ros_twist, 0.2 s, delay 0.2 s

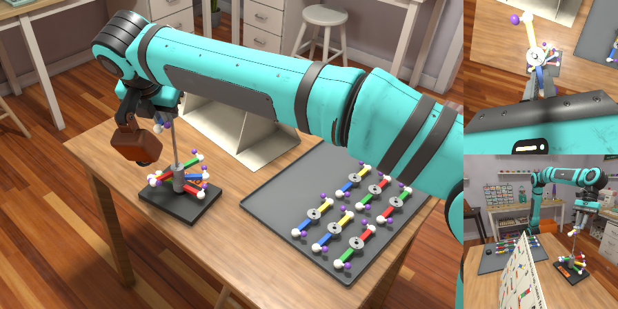R 759 231 1021, 27 -29 -92, -72 -69 0, 11. Camera 107 462 1524, 64 -39 -66, -52 -86 0

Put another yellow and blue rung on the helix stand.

twist: {linear: {x: -0.005, y: -0.002, z: -0.116}, angular: {x: 0.00, y: 0.00, z: 0.00}}
gripper: {position: 0.000}
